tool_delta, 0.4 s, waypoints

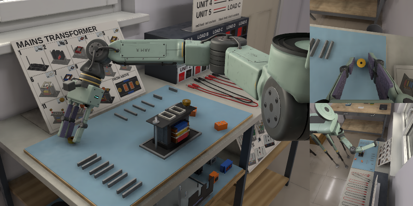R -237 472 765, -31 82 -48, -83 0 55, 36. Base. Camera 512, 0 44 90, 100 0 0

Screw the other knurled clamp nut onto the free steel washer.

R514500482502493496500 B500500500
